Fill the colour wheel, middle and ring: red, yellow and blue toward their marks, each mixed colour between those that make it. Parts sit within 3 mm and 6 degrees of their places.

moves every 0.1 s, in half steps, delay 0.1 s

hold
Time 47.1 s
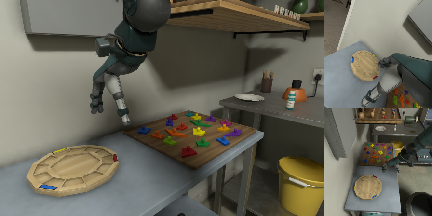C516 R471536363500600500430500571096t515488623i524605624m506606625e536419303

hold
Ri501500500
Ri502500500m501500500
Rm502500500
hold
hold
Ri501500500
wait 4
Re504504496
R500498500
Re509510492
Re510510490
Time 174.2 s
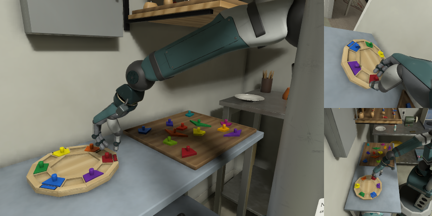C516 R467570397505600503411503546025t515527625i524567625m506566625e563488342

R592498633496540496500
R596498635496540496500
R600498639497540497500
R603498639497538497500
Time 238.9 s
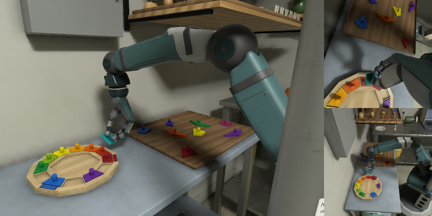C516 R454571409448584486584554509006t515536625i524559625m507556625e532502362

R427510404498528480500
R449522433499520484500
R467530459500514489500
R486526485
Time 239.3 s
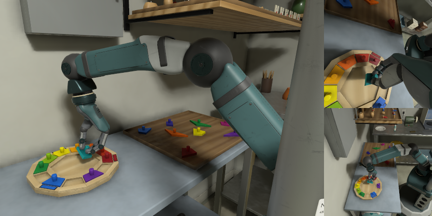C516 R443575394456590493590544495006t515536625i524559625m507556625e521509358

R497522497
R501520504
R498518504
R491516505
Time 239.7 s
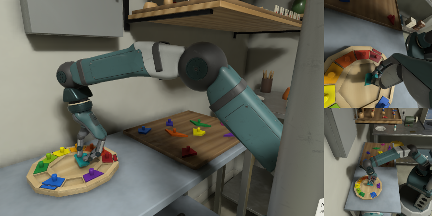C516 R442579393456590494590543494006t515536625i524559625m507556625e520510359

R484516504500498500500
R482518501
R483518499
hold
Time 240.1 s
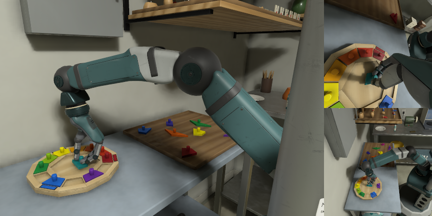C516 R439582394457590493590543495007t514534625i523556624m507555625e517513360

R493512501
Rt502507498i501503501
hold
Rt502506498i500503501
R499504501t501502500i500501501
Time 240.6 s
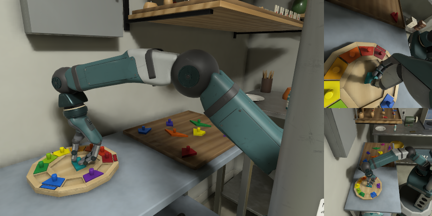C516 R439582394457590493590543495008t513533625i523555623m507555625e517513360

R499498501t500499500i500501500m500501500
R497494500t500497500i500503500m500504500
R497492500t500495500i500505500m500506500
R500482500501498501500t501493499i500511501m500510500
R501474499500496503500t501496499i501507501
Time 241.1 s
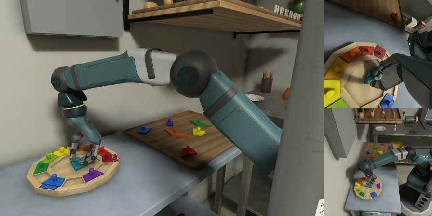C516 R438581394457590493590543495016t513528625i523559624m507560625e517513359

R503470500500484506500t501499499i500505501
R501474501498470510500t501501500i500501501m500501501
R501486504498450518500
R501494504501434524500t501501500
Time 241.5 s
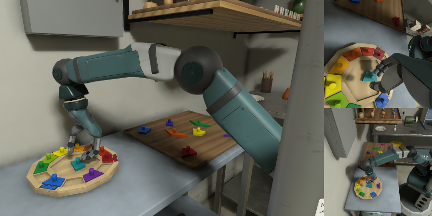C516 R438576393453587486587548508025t514526624i524566625m507566625e521510359

R503500506503422527500
R500500506509416527500
R497500506513412526500
R496500504516410523500
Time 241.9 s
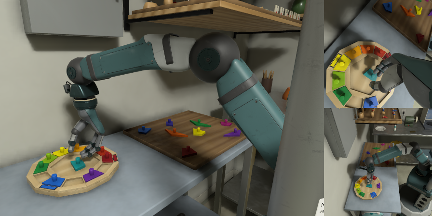C516 R438575393453579462560561552024t515527624i524566625m507566626e528503357

R496498504522410521500
R494498503526410519500
R496498501531412518500
R496498498533410515500
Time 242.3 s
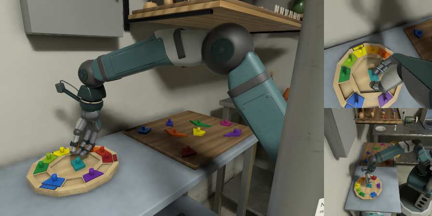C516 R438575394471581449506554584024t515527624i524566625m507566626e533500356

R496496496538412511500
R495496494542412510500
R495496494546412509500
R497496491549414509500
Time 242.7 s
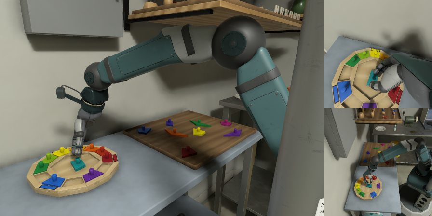C516 R438575393493592462449529581024t515527624i524566625m507566626e537497353

R497498491546424506500
R497498491542434504500
R497500494532454503500
R500500494521470502500
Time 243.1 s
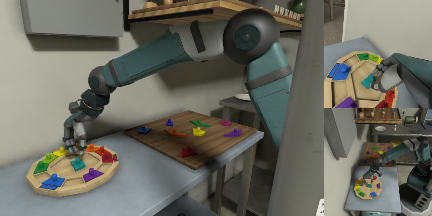C516 R437575393501599489416507553024t515527624i524566625m507566626e540496351

R500500497510486502500
hold
R500500500500500500500
hold
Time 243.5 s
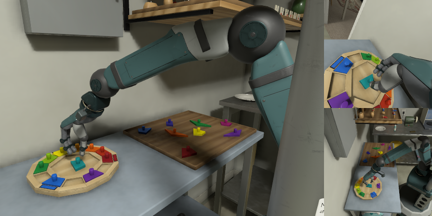C516 R437575393501600499409501542024t515527624i524566625m507566626e541495350

R500502500
R501516501
R503532500
R503536500
R503528500
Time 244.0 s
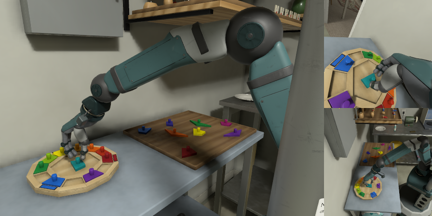C516 R438580393501600499409501542024t515527624i524566625m507566626e540496350

hold
R501504501
hold
R500500500t500505500i500495500m500494500
hold
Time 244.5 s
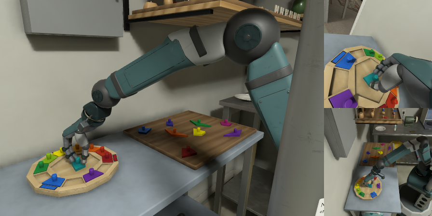C516 R438582393501600499409501542022t515528624i524565626m507565626e539496351

Ri500495500m500494500
Rt500504500i500495500m500494500
Rt500504500i500495500m500494500
Rt500504500i500494500m500494500
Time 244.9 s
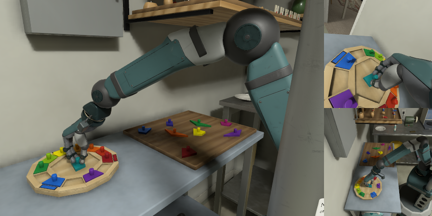C516 R438582393501600499409502542009t515534624i524558626m507557626e539496351

Rt500502500i500494500m500494499
Rt500503499i500498499m500498499
Rt500505498
hold
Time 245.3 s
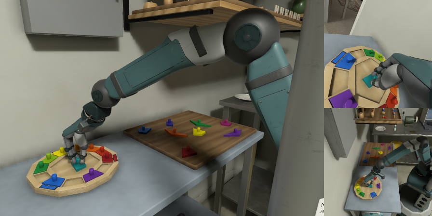C516 R438582393501600499409502542007t515534624i524556626m507554626e539496351

hold
Ri499498499
R499500499
hold
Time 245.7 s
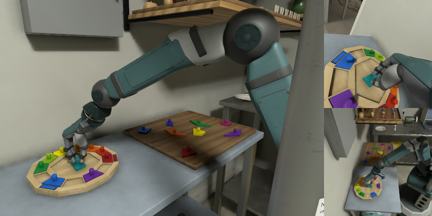C516 R438582393501600499409501542006t515535624i524557625m507555626e539496351

R500496500
R500490500
R496482496500498500500
R486476488500496500500
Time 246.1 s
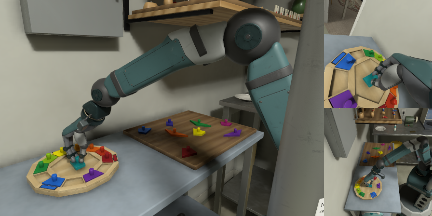C516 R437580393501600499409501542006t515535624i524557625m507555626e540496350

R470478473501492501500
R446488454503486500500
R430494440503480500500
R423498435504480502500
